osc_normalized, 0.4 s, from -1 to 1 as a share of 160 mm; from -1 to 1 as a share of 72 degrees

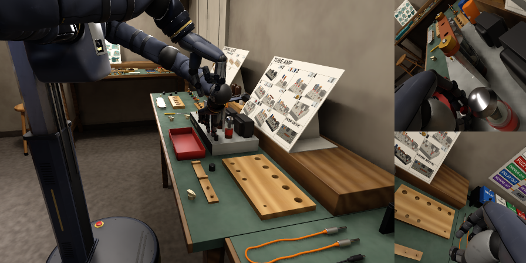R 461 -331 311, 0 0 -100, 100 0 0, 6, tips 15 32 124, 15 62 125, 6 43 74, -10 40 66, -21 39 60. L 514 0 71, -2 10 -99, 20 -97 -10, 14, tips 15 -30 124, 24 -60 126, 6 -59 125, -9 -40 65, -21 -39 60. Base. Camera 402 -915 450, 5 92 -38, 100 -6 0

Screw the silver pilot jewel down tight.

[0.000, 0.000, 0.000, 0.000, 0.000, 0.000, 0.87, 0.000, 0.000, 0.000, 0.000, 0.000, 0.000, 0.000, 0.000, 0.000, 0.000, 0.000, 0.000, 0.000, 0.000, 0.000, -0.004, 0.002, -0.002, 0.000, -0.001, -0.298, 1.00, 0.009, -0.079, -0.019, -0.005, 0.023, -0.010, 0.000, 0.011, -0.009, -0.006, -0.006, -0.010, -0.001, 0.000, -0.010, 0.000, 0.000, 0.000]
